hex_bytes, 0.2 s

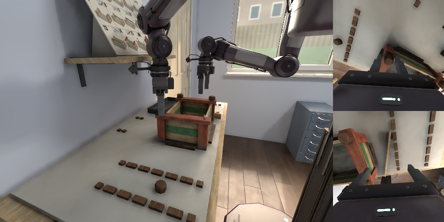R 187 170 782, 0 100 0, 45 0 89, 110. L -24 185 519, 0 100 0, -3 0 100, 38. Camera 323, -1 34 94, 100 3 0

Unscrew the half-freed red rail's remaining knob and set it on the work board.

8007FA8008008008010007F97FE8018007FE83FA18
